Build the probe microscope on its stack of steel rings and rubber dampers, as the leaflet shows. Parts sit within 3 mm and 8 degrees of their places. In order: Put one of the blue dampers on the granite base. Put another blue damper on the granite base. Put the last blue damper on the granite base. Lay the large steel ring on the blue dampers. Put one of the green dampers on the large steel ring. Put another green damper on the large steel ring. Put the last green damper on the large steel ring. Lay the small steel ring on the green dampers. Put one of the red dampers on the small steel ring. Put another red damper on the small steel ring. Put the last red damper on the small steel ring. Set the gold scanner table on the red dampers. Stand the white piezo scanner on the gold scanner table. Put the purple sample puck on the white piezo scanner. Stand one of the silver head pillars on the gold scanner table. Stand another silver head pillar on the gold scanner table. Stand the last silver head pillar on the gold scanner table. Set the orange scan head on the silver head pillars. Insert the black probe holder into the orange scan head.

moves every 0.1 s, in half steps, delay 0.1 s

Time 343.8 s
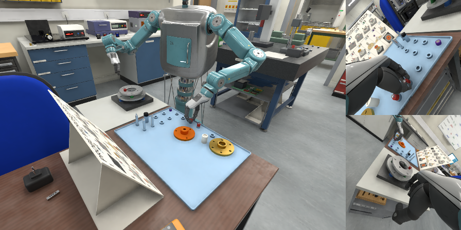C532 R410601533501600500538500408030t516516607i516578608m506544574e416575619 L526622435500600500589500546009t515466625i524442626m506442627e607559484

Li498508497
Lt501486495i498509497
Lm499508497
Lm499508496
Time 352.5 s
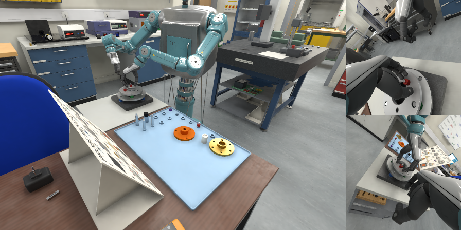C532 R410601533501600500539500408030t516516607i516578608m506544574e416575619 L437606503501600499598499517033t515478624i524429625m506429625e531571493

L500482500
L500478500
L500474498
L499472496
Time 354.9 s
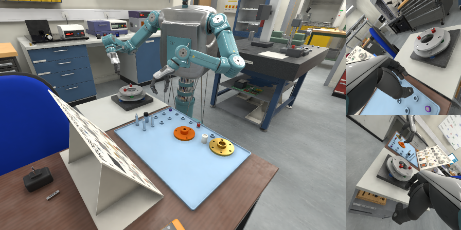C532 R410601533501600500539499408030t516516607i516578608m506544574e416575619 L487598463500600500595500532033t515478624i524429625m506429625e581565477

L566502444500492498500
L567502446500492500500
L565502448500492500500
L565504448500492500500
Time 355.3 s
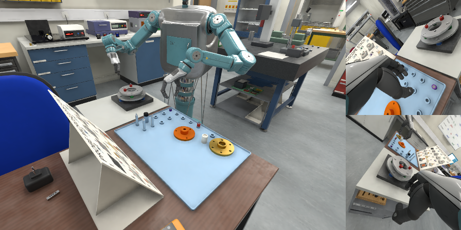C532 R410601533501600500539499408030t516516607i516578608m506544574e416575619 L501598452500600500593500537033t515478624i524429625m506429625e593561477

L563504448500492500500
L561504450500492500500
L560508453500494500500
L556512455500494500500
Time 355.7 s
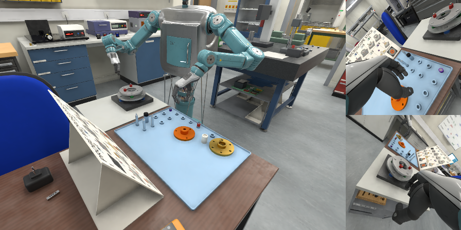C532 R410601533501600500539500408030t516516607i516578608m506544574e416575619 L514599441500600500591500542033t515478624i524429625m506429625e603555479

L551524460500494500500
L546536467
L538544472
L534544473
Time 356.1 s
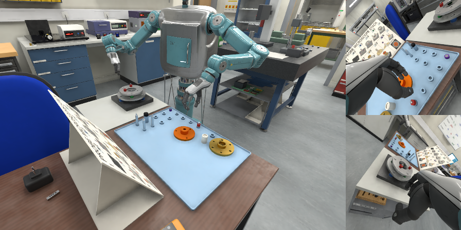C532 R410601533501600500539500408030t516516607i516578608m506544574e416575619 L525603433500600500589500546033t515478624i524429625m506429625e608553481

L529542475
L525538478
L521536481
L518532485
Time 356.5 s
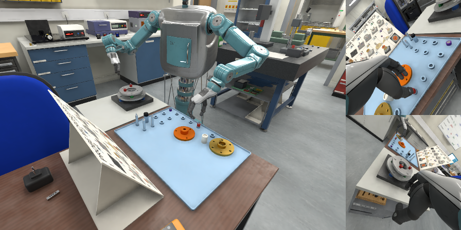C532 R410601533501600500539500408030t516516607i516578608m506544574e416575619 L532612427500600500589500546033t515478624i524429625m506429625e608554482

L511520492
hold
hold
L500500500
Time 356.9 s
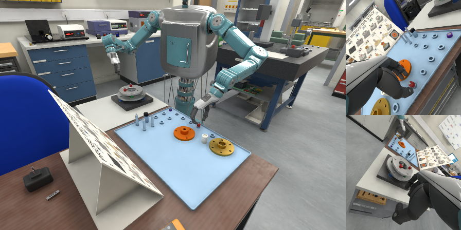C532 R410601533501600500539500408030t516516607i516578608m506544574e416575619 L534616425500600500589500546033t515478624i524429625m506429625e608556483

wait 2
L502506502
L503514504
L502520502
L502520502
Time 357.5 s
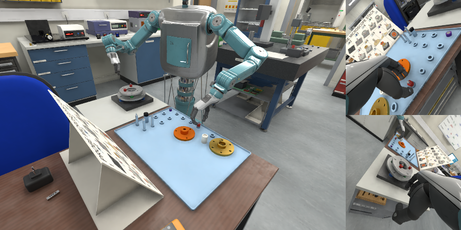C532 R410601533501600500539500408030t516516607i516578608m506544574e416575619 L535618426500600500589500546033t515478624i524429625m506429625e608556483

L500518500
L500516500
hold
hold
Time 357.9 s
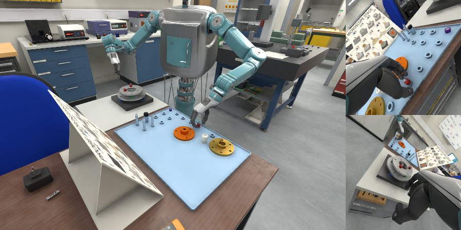C532 R410601533501600500539500408030t516516607i516578608m506544574e416575619 L535622426500600500589500546033t515478624i524429625m506429625e607558483

L500500500
Lt500495500i500504500m500505500
hold
Lt500495500i500504500m500505500
Lt500495500i500504500m500505500
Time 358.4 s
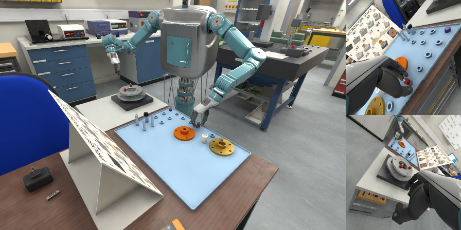C532 R410601533501600500539500408030t516516607i516578608m506544574e416575619 L535622426500600500589500546026t515474624i524433625m506433625e607558484

Lt500496500i500504500m500505500
Lt500496500i500504500m500505500
Lt500496500i500504500m500505500
Lt499496500i500504500m500505500
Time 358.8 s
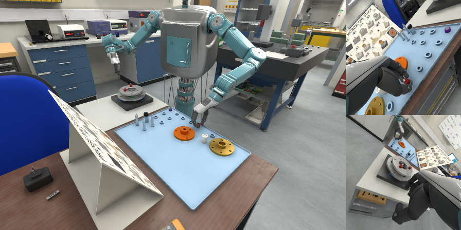C532 R410601533501600500539500408030t516516607i516578608m506544574e416575619 L535622426500600500589500546016t516469624i524437625m506439625e607558484

Lt499496500i500504500m500505500
Lt500495500i500505500m500505500
Lt500500499i500505500m500500499
Lt501494498i499502499m500503498
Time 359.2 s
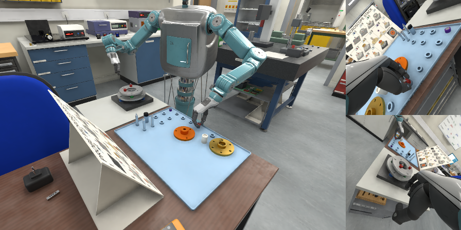C532 R410601533501600500539500408030t516516607i516578608m506544574e416575619 L535622426500600500589500546009t515466625i524441626m506443626e607558484

Lt501488496i499504498m500506497
hold
hold
Li499505498
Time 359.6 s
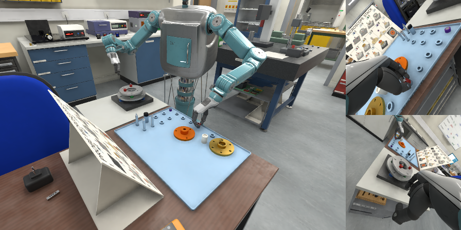C532 R410601533501600500539500408030t516516607i516578608m506544574e416575619 L535622426500600500589500546008t515465624i524441625m507443625e607558484

hold
hold
L500496500
L500492500
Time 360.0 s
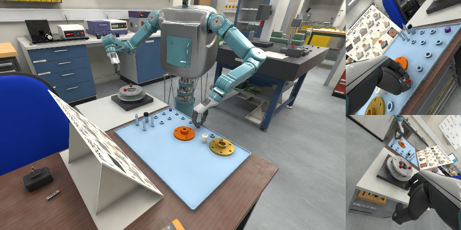C532 R410601533501600500539500408030t516516607i516578608m506544574e416575619 L535622426500600500589500546008t515465624i524441625m507443625e607558484

L498486500
L498482502
L498478500
L500474500
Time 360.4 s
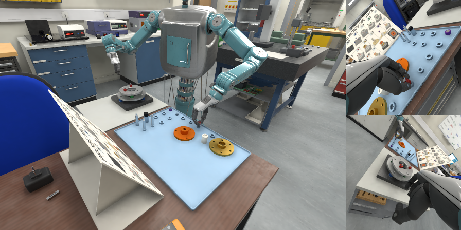C532 R410601533501600500539500408030t516516607i516578608m506544574e416575619 L535619426500600500589500546008t515465624i524441625m507443625e608557483

L498468502
L495462505
L487456510
L484454513
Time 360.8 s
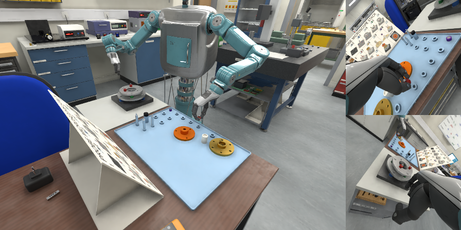C532 R410601533501600500539500408030t516516607i516578608m506544574e416575619 L534612426500600500589500546008t515465624i524441625m507443625e609554483

L476452518e501480492
L469454523502504500500
L462456530500506500500
L455464535500506500500
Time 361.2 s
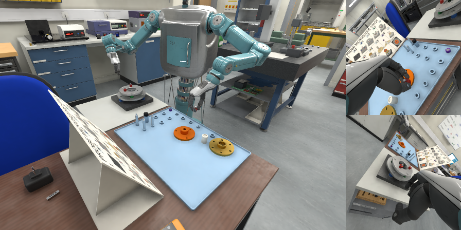C532 R410601533501600500539500408030t516516607i516578608m506544574e416575619 L528602431500600500590500544008t515465624i524441625m507443625e609551481

L447478540500506500500
L440492545502508500500
L436498548502508500500
L433500551500508500500
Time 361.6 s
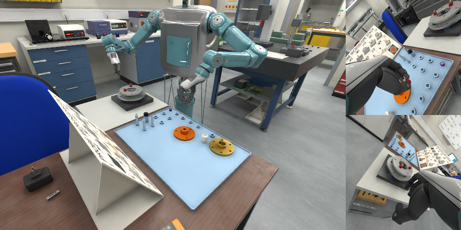C532 R410601533501600500539500408030t516516607i516578608m506544574e416575619 L517598439500600500592500540008t515465624i524441625m507443625e605553479

L431500551500508500500
L429500553500508500500
L431502551500508500500
L431502551500508500500
